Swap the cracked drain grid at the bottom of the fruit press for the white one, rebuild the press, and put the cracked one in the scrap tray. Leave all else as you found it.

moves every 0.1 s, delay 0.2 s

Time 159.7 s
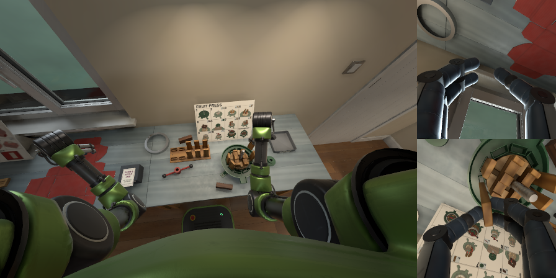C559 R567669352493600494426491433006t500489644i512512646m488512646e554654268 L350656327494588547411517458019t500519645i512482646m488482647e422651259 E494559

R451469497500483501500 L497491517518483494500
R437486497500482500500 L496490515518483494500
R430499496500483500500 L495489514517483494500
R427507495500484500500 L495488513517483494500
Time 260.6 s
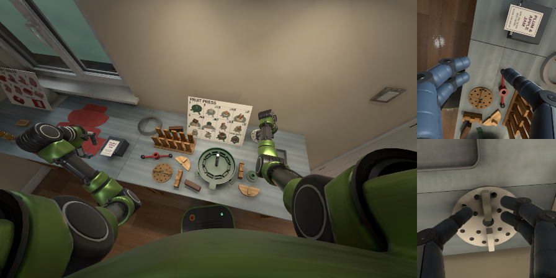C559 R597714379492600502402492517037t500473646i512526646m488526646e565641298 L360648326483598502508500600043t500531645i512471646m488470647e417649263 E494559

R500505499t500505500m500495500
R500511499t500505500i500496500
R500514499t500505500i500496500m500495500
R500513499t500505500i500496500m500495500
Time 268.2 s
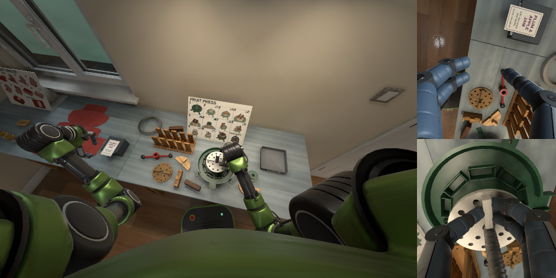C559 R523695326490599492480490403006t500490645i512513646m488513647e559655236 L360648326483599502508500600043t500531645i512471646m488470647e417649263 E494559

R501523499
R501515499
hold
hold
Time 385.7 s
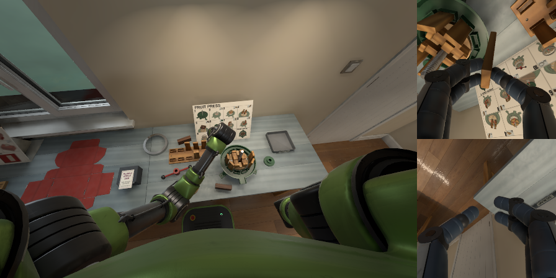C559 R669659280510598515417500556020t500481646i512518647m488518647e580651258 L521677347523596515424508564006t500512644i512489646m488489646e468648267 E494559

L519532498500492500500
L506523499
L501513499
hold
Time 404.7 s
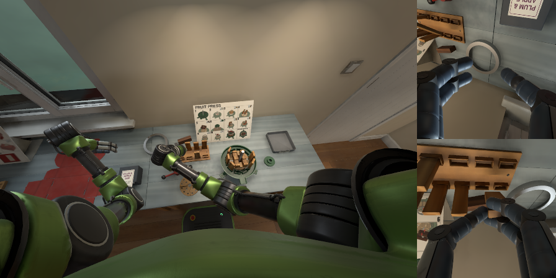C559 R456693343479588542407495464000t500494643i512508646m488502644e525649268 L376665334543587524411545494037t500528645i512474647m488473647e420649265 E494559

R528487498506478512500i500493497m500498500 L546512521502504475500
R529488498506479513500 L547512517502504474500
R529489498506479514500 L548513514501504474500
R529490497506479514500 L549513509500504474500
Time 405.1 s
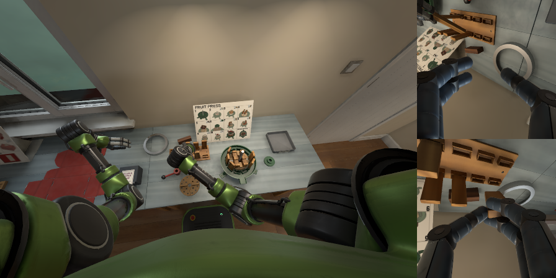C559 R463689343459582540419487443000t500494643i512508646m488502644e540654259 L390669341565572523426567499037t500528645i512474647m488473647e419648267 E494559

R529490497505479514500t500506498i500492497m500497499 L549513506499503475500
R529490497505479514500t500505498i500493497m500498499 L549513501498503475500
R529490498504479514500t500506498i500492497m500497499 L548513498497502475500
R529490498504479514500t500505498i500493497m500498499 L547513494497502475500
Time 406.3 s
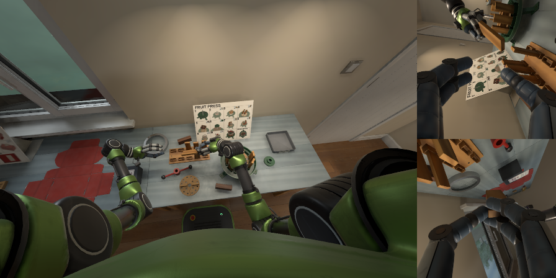C559 R488680341413550500484472405000t500495644i512508646m488502645e556655241 L435681336599503516498600491037t500528645i512474647m488473647e430653258 E494559

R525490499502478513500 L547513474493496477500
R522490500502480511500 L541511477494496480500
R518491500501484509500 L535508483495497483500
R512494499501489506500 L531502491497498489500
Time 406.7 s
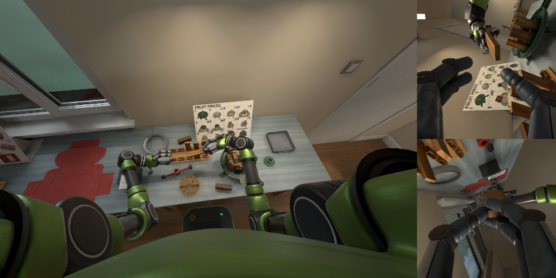C559 R495677340410538480510473404000t500495644i512508646m488502645e553656249 L450684328596480520523596484037t500528645i512474647m488473647e436655250 E494559

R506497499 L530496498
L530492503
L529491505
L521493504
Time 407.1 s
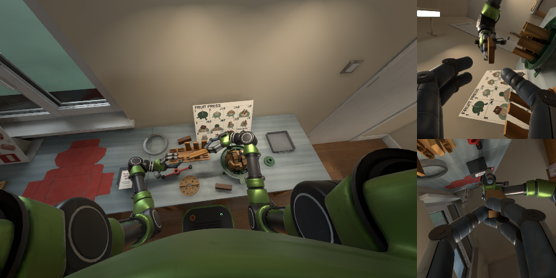C559 R498676340410534472520475405000t500495644i512508646m488502645e553656253 L459684327593472522533593482037t500528645i512474647m488473647e440656245 E494559

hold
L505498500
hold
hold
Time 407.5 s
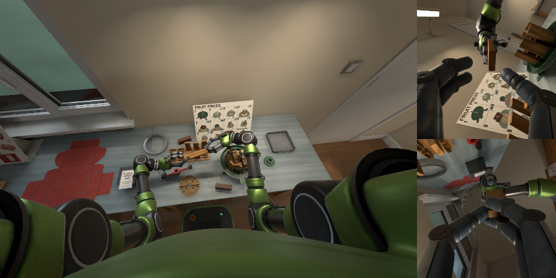C559 R498676340410534472520475405000t500495644i512508646m488502645e553656253 L464682328593471522533593482037t500528645i512474647m488473647e441656244 E494559

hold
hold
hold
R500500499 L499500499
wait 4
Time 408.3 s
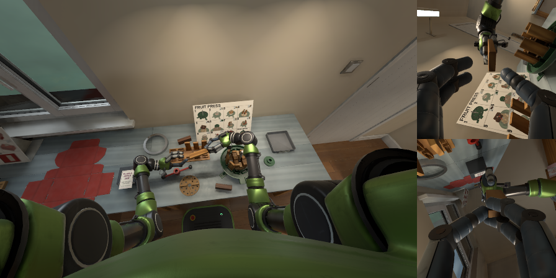C559 R498676340410534472520475405000t500495644i512508646m488502645e553656253 L464683328593471522533593482037t500528645i512474647m488473647e441656244 E494559

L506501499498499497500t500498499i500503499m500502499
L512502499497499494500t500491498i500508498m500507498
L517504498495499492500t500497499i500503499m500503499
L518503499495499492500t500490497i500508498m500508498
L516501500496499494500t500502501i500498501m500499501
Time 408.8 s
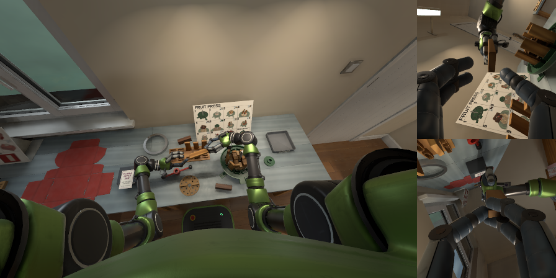C559 R498676340410534472520475405000t500495644i512508646m488502645e553656253 L466683328592469524536591480029t500524644i512478646m488477646e441656244 E494559

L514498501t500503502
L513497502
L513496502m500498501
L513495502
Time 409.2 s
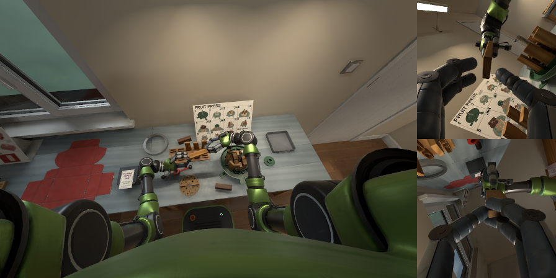C559 R498676340410534472520475405000t500495644i512508646m488502645e553656253 L471683329590464526542588477028t500523645i512478646m488478646e442656243 E494559

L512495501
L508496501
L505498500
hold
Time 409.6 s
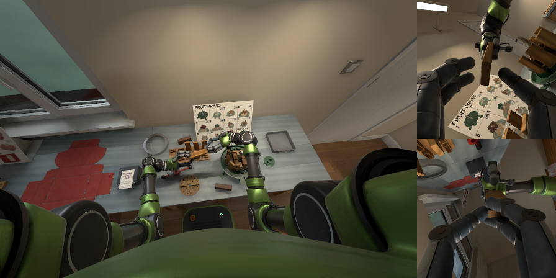C559 R498676340410534472520475405000t500495644i512508646m488502645e553656253 L475682329590464526542588477031t500525646i512477647m488476647e442656242 E494559

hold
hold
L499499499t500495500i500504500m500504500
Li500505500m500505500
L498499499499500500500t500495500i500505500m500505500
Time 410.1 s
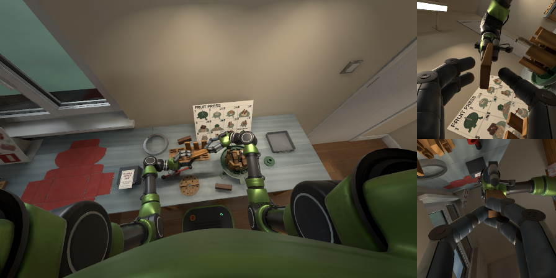C559 R498676340410534472520475405000t500495644i512508646m488502645e553656253 L475682330590464526542588477030t500524646i512477647m488477647e442656242 E494559

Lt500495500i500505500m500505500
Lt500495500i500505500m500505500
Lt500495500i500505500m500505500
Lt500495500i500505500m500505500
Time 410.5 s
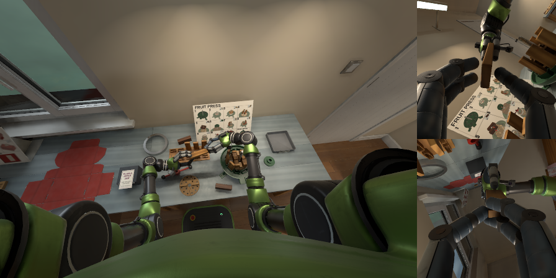C559 R498676340410534472520475405000t500495644i512508646m488502645e553656253 L475682330590464526542587476017t500518646i512483647m488483647e442656242 E494559

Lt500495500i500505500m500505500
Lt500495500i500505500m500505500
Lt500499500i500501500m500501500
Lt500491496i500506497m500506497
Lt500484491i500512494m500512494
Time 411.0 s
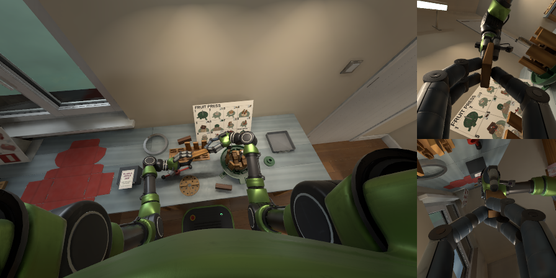C559 R498676340410534472520475405000t500495644i512508646m488502645e553656253 L475682330590464526542587476007t500512645i512488646m488488646e442656242 E494559

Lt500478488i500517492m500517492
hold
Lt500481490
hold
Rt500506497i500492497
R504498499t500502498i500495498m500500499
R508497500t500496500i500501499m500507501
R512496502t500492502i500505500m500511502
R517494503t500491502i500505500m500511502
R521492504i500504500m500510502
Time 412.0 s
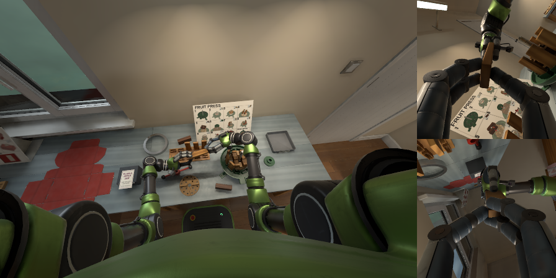C559 R499676340410534472520475405000t500493644i512510646m488504645e553656253 L475681330590464526542587476006t500511645i512488646m488488646e442656242 E494559

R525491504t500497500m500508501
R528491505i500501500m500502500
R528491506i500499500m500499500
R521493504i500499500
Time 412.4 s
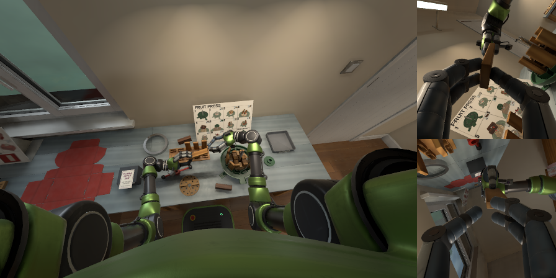C559 R505673342410534472520475405013t500485645i512514647m488515647e554656255 L475682330590464526542587476006t500511644i512488646m488488646e442656242 E494559

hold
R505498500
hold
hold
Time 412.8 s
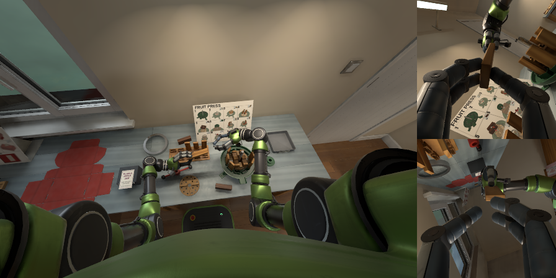C559 R511672343410534472520475405011t500485645i512513647m488514647e554656257 L475682330590464526542587476006t500511644i512488646m488488646e442656242 E494559

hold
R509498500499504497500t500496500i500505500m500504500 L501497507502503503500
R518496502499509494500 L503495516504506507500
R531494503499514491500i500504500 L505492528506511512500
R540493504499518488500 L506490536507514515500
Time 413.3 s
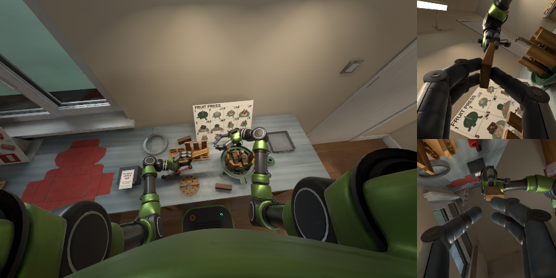C559 R513671343410535473518474405014t500484645i512515647m488515647e554656256 L475681331590465525541588476006t500511644i512488646m488488646e442656245 E494559

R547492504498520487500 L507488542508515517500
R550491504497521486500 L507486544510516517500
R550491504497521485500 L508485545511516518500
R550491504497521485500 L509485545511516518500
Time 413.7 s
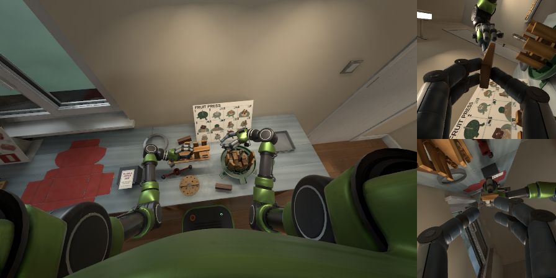C559 R525670345412546489497471404019t500482645i512518647m488517647e554656251 L477679341597478509523595478006t500511644i512488646m488488646e438653261 E494559

R550492503497521485500 L510485543512515518500t500482491i500517492
R550492503496521485500 L511485542512515518500
R550493503496521485500 L512486541512515518500
R550493504496521484500 L513486540513514518500
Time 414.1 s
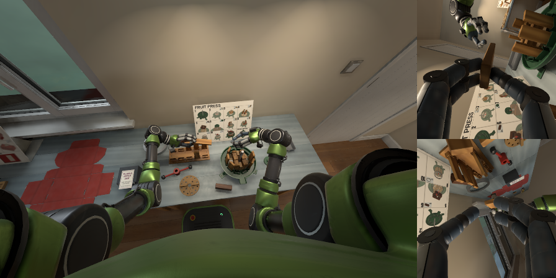C559 R541667347419559507471471409019t500482645i512518647m488518647e553656249 L480675355600497491502599488006t500511644i512488646m488488646e437646279 E494559

R550493504495520484500 L515486537513514518500
R549493505495520484500 L516486535514514517500
R550492505494520484500 L517486532514514518500
R550492505494520484500 L519486529514514517500
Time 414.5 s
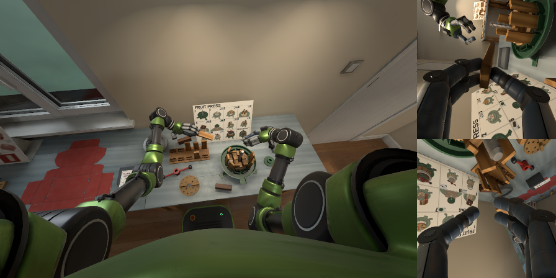C559 R556666349433572520447473420019t500482645i512518647m488518647e554656251 L484672367596517476483598503006t500511644i512488646m488488646e440637295 E494559

R550491506493520484500 L521485525514513518500
R550491506493520484500 L523485522515513517500
R551490507492520484500 L525484518515513518500
R552491506491519484500 L528484514515513518500
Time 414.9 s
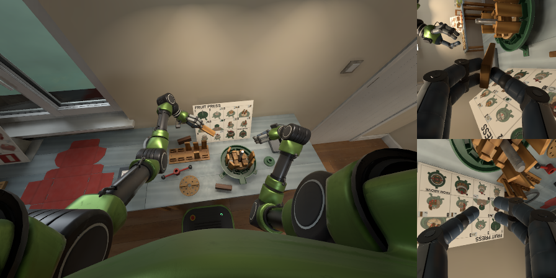C559 R573664351451583527427479435019t500482645i512518647m488518647e556656256 L490668376586539466467592521006t500511644i512488646m488488646e446629305 E494559

R553491506491519484500 L530484508515513518500
R553492506490519484500 L532483503514513517500
R552492507490519484500 L534484497514513517500
R551492507489518485500 L536483491514513518500
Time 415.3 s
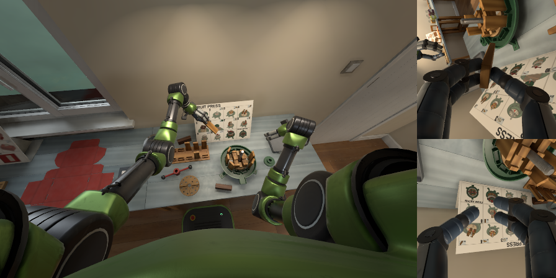C559 R589662353472592527413487453019t500482645i512518647m488518647e560654264 L498664380571560463455579541006t500511644i512488646m488488646e455624308 E494559

R545492507490516487500 L539484483514513518500
R537493505492513489500 L541485477513513518500
R524495503 L543486472513513518500
R512496500497504496500 L544488469513513518500
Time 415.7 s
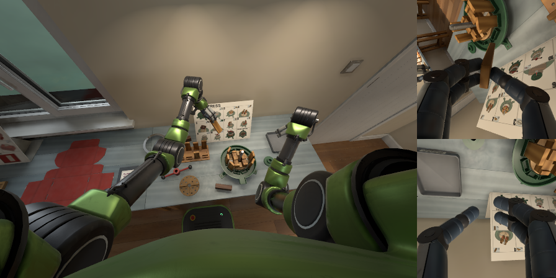C559 R605660355490597520404496472019t500482645i512518647m488518647e564652274 L509660378553577465448563558006t500511644i512488646m488488646e465624305 E494559

L545491467514513518500
L546497466514514517500t500483492m500517492
R499499499 L545506467514514517500
L544517468515514516500
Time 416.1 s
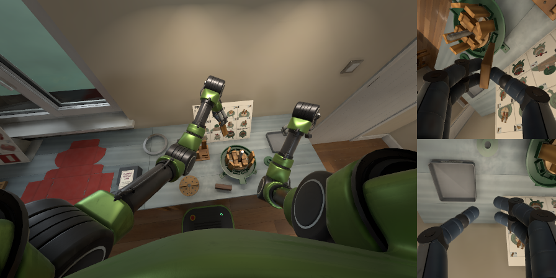C559 R610659356496598517403500477019t500482645i512518647m488518647e565651276 L522657369532590471447543573006t500511644i512488646m488488646e476626298 E494559

L540532470514513514500
L535547474513512512500
L526559480510509508500
L517565486507506506500
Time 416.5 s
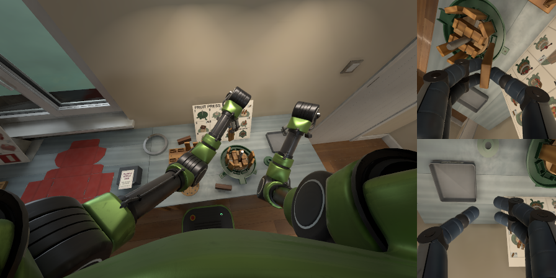C559 R610659356496599517403500477019t500482645i512518647m488518647e565651276 L535663360512598482453522586006t500511644i512488646m488488646e485630288 E494559

L509561491
L504550495
L501532497
hold
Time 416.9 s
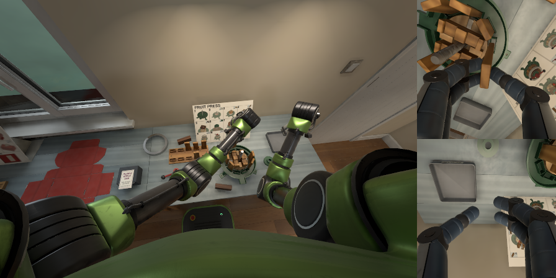C559 R610659356496599517403500477019t500482645i512518647m488518647e565651276 L541683356505599488458512590006t500511644i512488646m488488646e486632284 E494559

hold
hold
hold
L499499499
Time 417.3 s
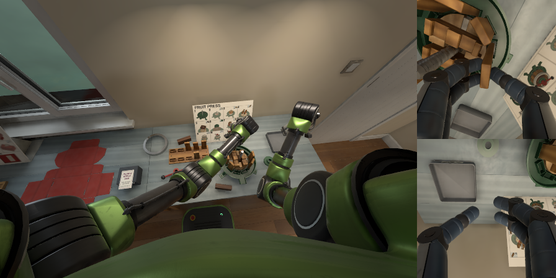C559 R610659356496599517403500477019t500482645i512518647m488518647e565651276 L541689355505599489458512590006t500511644i512488646m488488646e486633283 E494559

hold
hold
R498499499 L498499499
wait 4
L499500499501500499500
L499502499502501499500
L499504499
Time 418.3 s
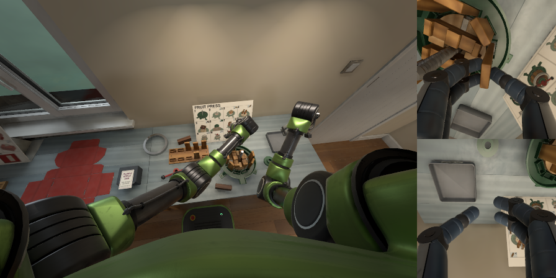C559 R610659356496599517403500477019t500482645i512518647m488518647e565651276 L541689356505599489458512590006t500511644i512488646m488488646e486633283 E494559

L499505499
L498506499
L498507499
L499507499
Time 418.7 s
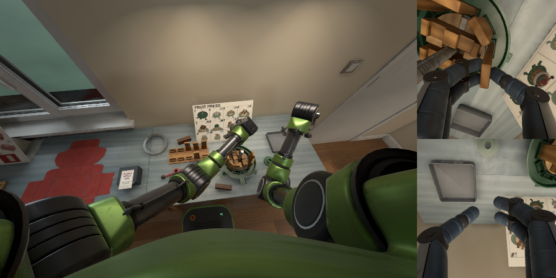C559 R610659356496599517403500477019t500482645i512518647m488518647e565651276 L541690356505599490459511591006t500511644i512488646m488488646e485633282 E494559

L500506499
L500505499
L499505499
L499506499
